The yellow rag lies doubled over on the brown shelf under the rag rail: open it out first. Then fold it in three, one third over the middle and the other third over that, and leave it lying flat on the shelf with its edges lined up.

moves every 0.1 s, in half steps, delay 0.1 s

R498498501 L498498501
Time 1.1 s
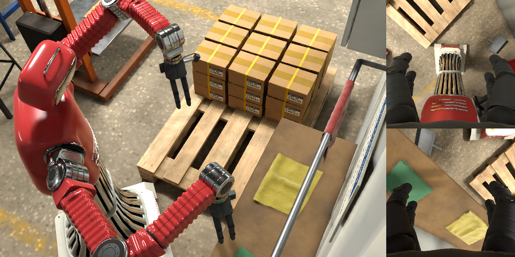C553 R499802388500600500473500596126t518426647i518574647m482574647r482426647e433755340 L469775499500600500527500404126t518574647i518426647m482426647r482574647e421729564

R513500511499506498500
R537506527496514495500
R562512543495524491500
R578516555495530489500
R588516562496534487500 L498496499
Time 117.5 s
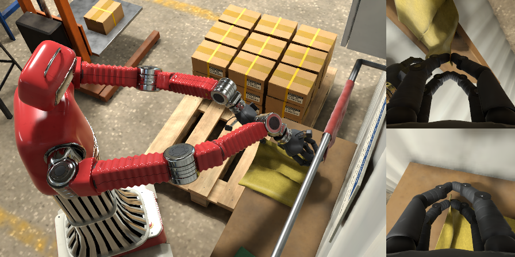C553 R585816443572566478471500404000t518498647i518507648m482506647r482492647e473763414 L545816470563567459500553585000t519506648i518492648m482495648r482504647e438795533

R484478473501516504500 L480474466536542471500
R482482472503516503500 L479478462536542473500
R481484470503518503500 L477482463536542473500
R481488470501518504500 L475488461534542474500
R481494470502518506500 L475492461534542474500
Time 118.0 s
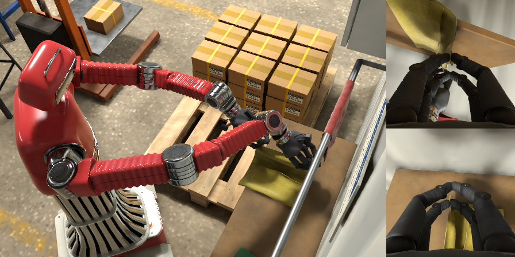C553 R581812436565569469457500410000t518498647i518507648m482506647r482492647e473760411 L540812460563565457543517589000t519506648i518492648m482495648r482504647e439792533

R480498466501518504500 L474496460534542472500
R479500462503518503500 L471500456536542471500
R479504462503516503500 L469506457536542471500
R478508465501516504500 L469510455534542472500
R477512463501518502500 L469514455534542472500
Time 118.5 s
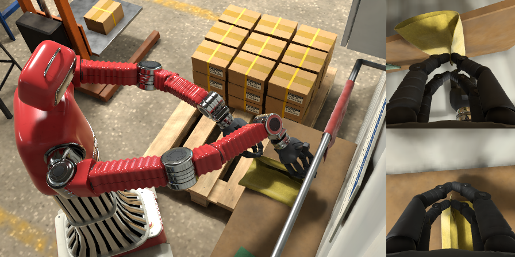C553 R575814426557572461444500417000t518498647i518507648m482507647r482492647e472759406 L533813448562563454572476565000t520506648i518492648m482495648r482504647e439791532

R477514463501518502500 L467518457533542470500
R477518463502518501500 L467520455535542469500
R477522463502516501500 L468526459533540470500
R478528465501516504500 L468530459533540470500i500545466
R481528468501516504500 L469534465531538470500
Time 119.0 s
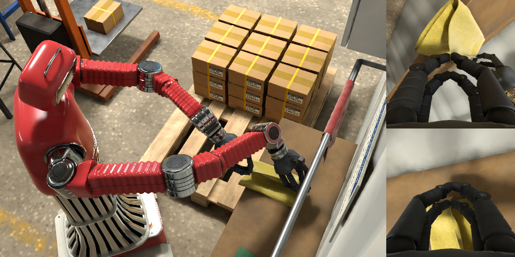C553 R570819417551573454433500426000t518498647i518507648m482507647r482492647e472759402 L526819438561562451578444527000t520506648i518493648m482495648r482504647e439792531

R485526475501514502500 L475532470528534473500e498498499
R488524479502512501500 L479530477523528477500e499498498
R492512488 L486514487511516487500
R495502495500502500500 L493504498503506497500
hold
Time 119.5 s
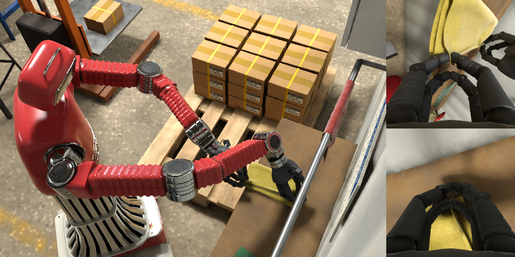C553 R567825412545574450426500433000t518498647i518507648m482507647r482492647e472762400 L521827432561560448569427497000t520506648i518493648m482495648r482504647e439792530

hold
hold
hold
R500496500
R501496502
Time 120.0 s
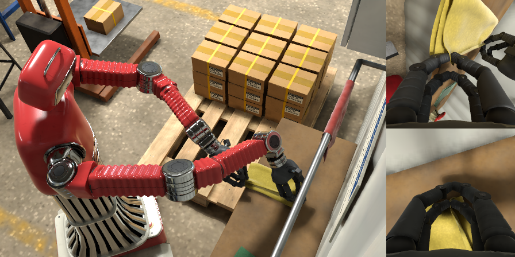C553 R567825412545574450426500433000t518498647i518507648m482506647r482492647e472762400 L521827432560560448569428497000t520506648i518493648m482495648r482504647e439792530

hold
R498496501
hold
hold
hold
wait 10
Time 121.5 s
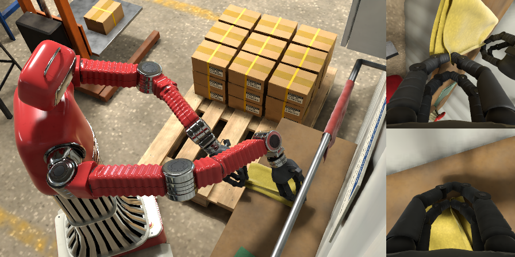C553 R567825412545574450426500433000t518498647i518507648m482507647r482492647e472762400 L521827432560560448569428497000t520506648i518493648m482495648r482504647e439792530

hold
hold
hold
hold
hold
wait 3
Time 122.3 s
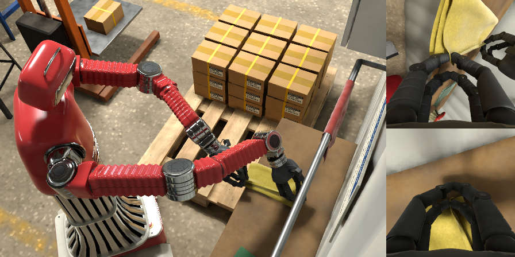C553 R567825412545574450426500433000t518498647i518507648m482507647r482492647e472762400 L521827432560560448569428497000t520506648i518493648m482495648r482504647e439792530

hold
hold
hold
hold
hold
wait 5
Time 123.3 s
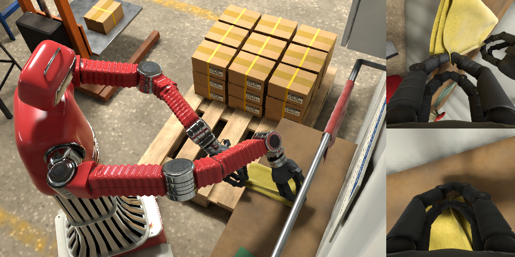C553 R567825412545574450426500433000t518498647i518507648m482507647r482492647e472762400 L521827432560560448569428497000t520506648i518493648m482495648r482504647e439792530

hold
hold
hold
hold
hold
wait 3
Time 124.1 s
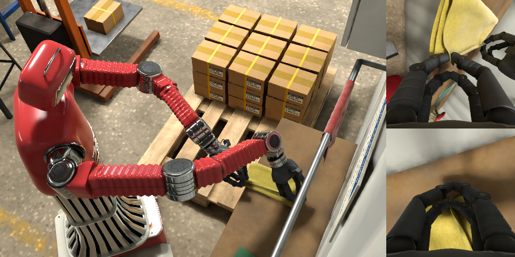C553 R567825412545574450426500433000t518498647i518507648m482507647r482492647e472762400 L521827432560560448569428497000t520506648i518493648m482495648r482504647e439792530

hold
hold
hold
hold
hold
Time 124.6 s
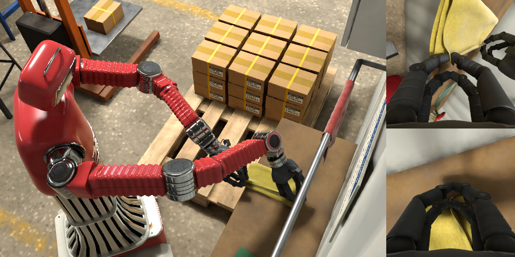C553 R567825412545574450426500433000t518498647i518507648m482507647r482492647e472762400 L521827432560560448569428497000t520506648i518493648m482495648r482504647e439792530

hold
hold
hold
hold
hold
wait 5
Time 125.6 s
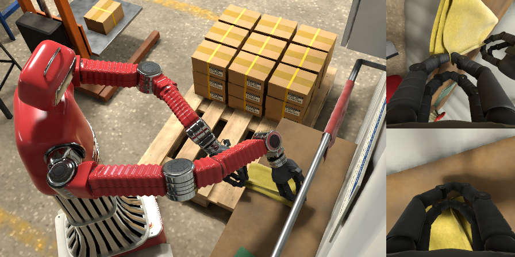C553 R567825412545574450426500433000t518498647i518507648m482507647r482492647e472762400 L521827432560560448569428497000t520506648i518493648m482495648r482504647e439792530

hold
hold
hold
hold
hold
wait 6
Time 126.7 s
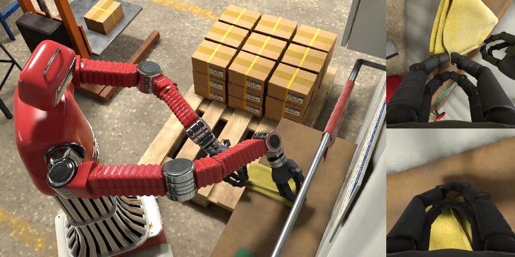C553 R567825412545574450426500433000t518498647i518507648m482507647r482492647e472762400 L521827432560560448569428497000t520506648i518493648m482495648r482504647e439792530

hold
hold
hold
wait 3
R497496497i500455466m500459470r500541470 L498496499t498467478i500544467m500542467r500459468
R492496494t500515489i500470480m500474482r500527482 L496496499t498479486i500531479m500529479r500472480
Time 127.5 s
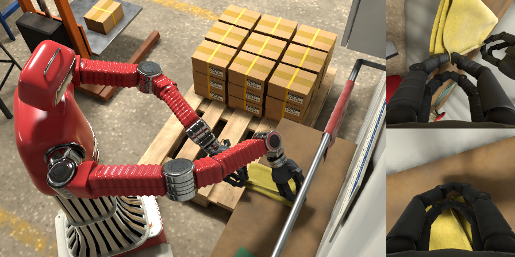C553 R567825412545574450426500433000t518498647i518507648m482507647r482492647e472762400 L521827432560560448569428497000t520506648i518493648m482495648r482504647e439792530

R489498489t500486499i500504496m500506497r500495497 L492496500t498504496i500502494m500499495r500501495
R485498483t500471500i500530498m500530499r500471499 L490494503t498522498i500480498m500477499r500523499
R482498480t500467500i500535500m500535500r500466500 L489494505t498525500i500475500m500475501r500525501
R479498479t500475500m500529501 L488492508i500476502m500478502
R477498477t500488500i500513500m500513500r500488500e492482473 L482492511t500507501i500489501
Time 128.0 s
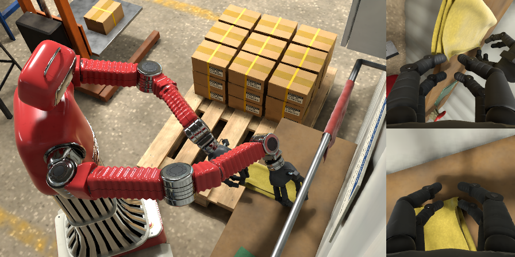C553 R565825409545574450426500433039t518472647i518527647m482528646r482472647e471761395 L520826432560560448569428497029t518524646i518480646m482480646r482520646e439792532

R476496475m500503500e489482470 L479490514i500497500r500504500
R476496475e491492467 L477488515t500499500
R478494475 L476484517
R479494479 L472486520
R480486481 L474482526
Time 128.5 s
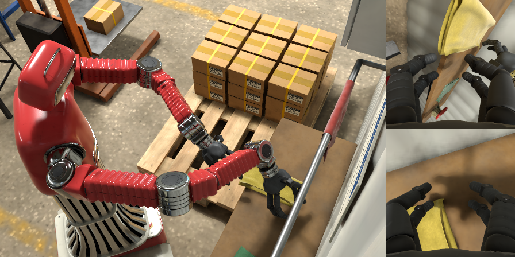C553 R559825402545574450426500433063t518460647i518540647m482540646r482460647e468757386 L514824436560560448569428497046t518531647i518469646m482469647r482530647e438792538

R483478484500498500500 L473480528
R489472491501496502500 L471478529
R498468501503494503500 L474478532
R506468513504490505500 L476478534
R515476525504486505500 L478478533
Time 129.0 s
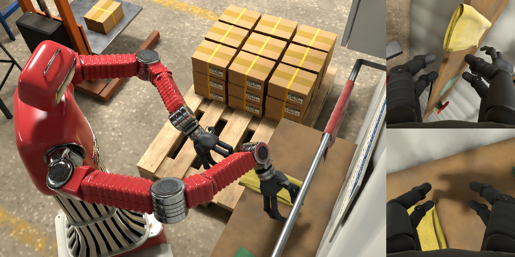C553 R556819400545575453428499430064t518460647i518540647m482540646r482460647e466754380 L507819445561560448569428497046t518531647i518469646m482469647r482530647e436791550

R523482537505484505500 L478480533e492488538
R527490544505484505500 L482482532
R529494546504482505500 L483484530
R529500546504482505500 L486486525
R528500542505482503500 L488488524
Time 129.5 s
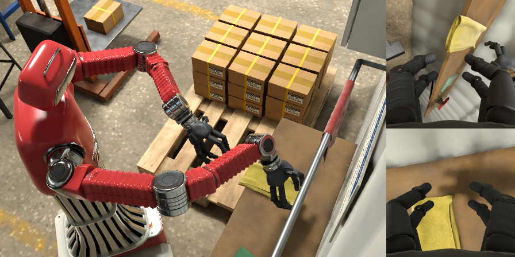C553 R562817409547579461438499421064t518460647i518540647m482540646r482460647e468754386 L502815452560560448569428497046t518531647i518469646m482469647r482530647e435790558

R521502531504484501500 L490490517
R517502524502486501500 L493490510
R513504515502490501500 L495492505
R507504510502494501500 L497494505
hold
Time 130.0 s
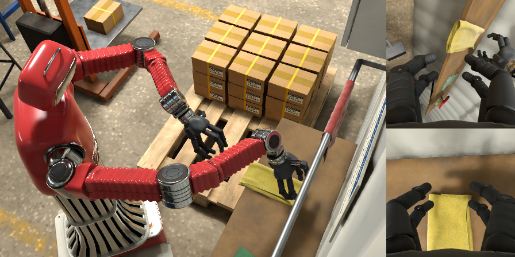C553 R569819418550582471450500414064t518460647i518540647m482540646r482460647e470757393 L500813457560560448569428497046t518531647i518469646m482469647r482530647e433789562

hold
hold
R499496498
hold
R498500501t500502500i500498500m500498500r500502500
R493518504499500496500i500497500m500497500r500503500
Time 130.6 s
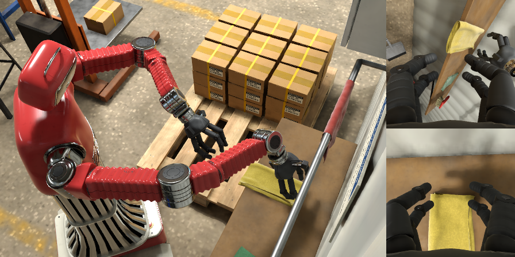C553 R569819418550582471450500413064t518460647i518540647m482540646r482460647e470758393 L500813457560561448569428497046t518531647i518469646m482469647r482530647e433789562

R489538505496498493500t500510498i500486498m500486498r500514498
R488542503496498493500t500502500i500498500m500498500r500502500
R490532503
R494516502499500498500
R496504501499500498500i500503500
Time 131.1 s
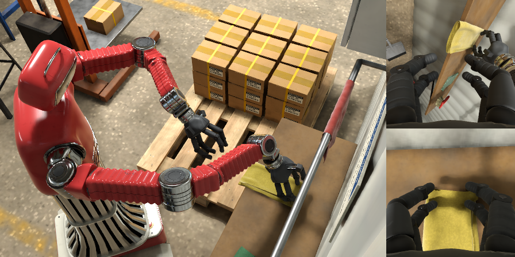C553 R567828419553579470451500413055t518464647i518535647m482536646r482464646e470761391 L500813457560561448569428497046t518531647i518469646m482469647r482530647e433789562

hold
hold
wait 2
R500498500
R501500498
R509500493
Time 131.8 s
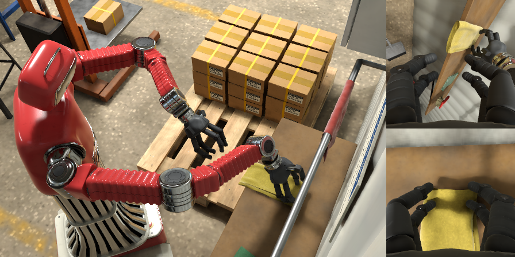C553 R567828420554579470451500413057t518464647i518537647m482537646r482464646e470761391 L500813457560560448569428497046t518531647i518469646m482469647r482530647e433789562

R517500487
R525500485
R529500484
R530500481
R529500479
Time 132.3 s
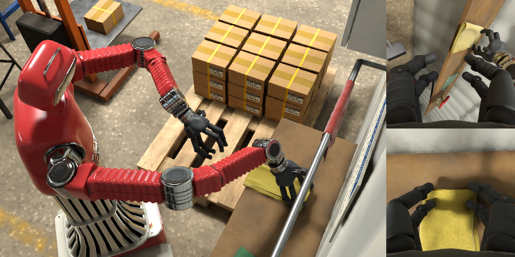C553 R572829417554579470451500413057t518464647i518537647m482537646r482463646e471763394 L500813457560560448569428497046t518531647i518469646m482469647r482530647e433789562

R526500482m500500501
R525500485
R514500490
Rm500501500
hold
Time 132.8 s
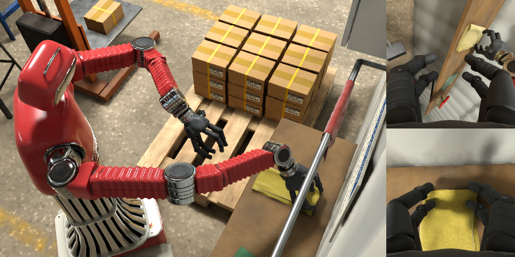C553 R579829413554579470451500413057t518464647i518537647m482536647r482463646e472767400 L500813457560560448569428497046t518531647i518469646m482469647r482530647e433789562

hold
R498474501
R492450500
R472426497
R450422493501500498500
R430436488505500496500 L498496499
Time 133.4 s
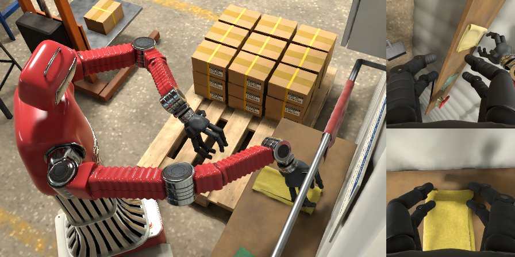C553 R577820413554579470451500413057t518464647i518537647m482537647r482463647e471762395 L500813457560560448569428497046t518531647i518469646m482469647r482530647e433789562

R415456485506498498500
R403466481506498498500
R397464481506498498500
R393466482506498498500e443476414
R393466482508498498500
